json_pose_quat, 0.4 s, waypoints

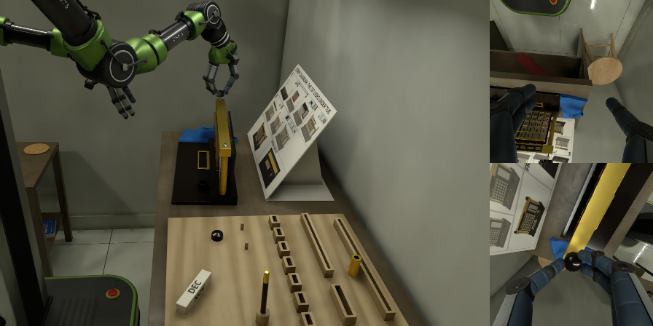R 517 234 1000, 0 0 -100, -89 -46 0, 19, tips 0 -18 145, 12 18 146, -12 19 146. L 233 290 921, 48 -2 -88, 1 100 -1, 105, tips 0 62 146, 12 -60 147, -12 -61 147. Base. Camera 386 -996 1423, 16 86 -48, 99 -14 7
{"right": {"position": [0.517, 0.234, 1.000], "rotation": [0.000, 0.853, -0.521, 0.000], "gripper": 0.019, "thumb": [0.000, -0.018, 0.145], "index": [0.012, 0.018, 0.146], "middle": [-0.012, 0.019, 0.146]}, "left": {"position": [0.233, 0.290, 0.921], "rotation": [0.246, 0.005, 0.969, -0.006], "gripper": 0.105, "thumb": [0.000, 0.062, 0.146], "index": [0.012, -0.060, 0.147], "middle": [-0.012, -0.061, 0.147]}, "base": [0.000, 0.000, 0.000]}

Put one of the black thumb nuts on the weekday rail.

{"right": {"position": [0.519, 0.232, 0.995], "gripper": 0.004, "thumb": [0.000, -0.008, 0.142], "index": [0.012, 0.010, 0.143], "middle": [-0.012, 0.011, 0.143]}, "left": {"index": [0.012, -0.061, 0.147], "middle": [-0.012, -0.060, 0.146]}}
